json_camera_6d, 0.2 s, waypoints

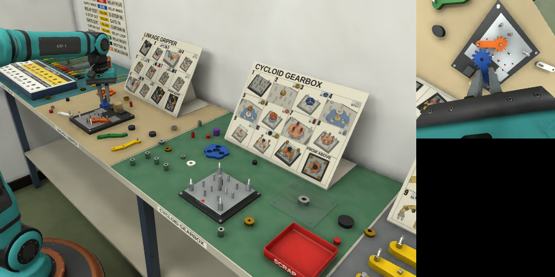R -414 -158 1395, 1 87 50, -99 9 -13, 15. Base. Camera 1498, 0 -87 -50
{"arm": {"position": [-0.414, -0.158, 1.395], "rotation": [0.155, 0.493, -0.856, -0.988, 0.089, -0.128], "gripper": 0.015}, "base": [0.000, 0.000, 0.000]}

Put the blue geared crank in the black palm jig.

{"arm": {"position": [-0.463, -0.156, 1.404], "rotation": [0.095, 0.497, -0.862, -0.995, 0.051, -0.080], "gripper": 0.000}, "base": [0.000, 0.000, 0.000]}
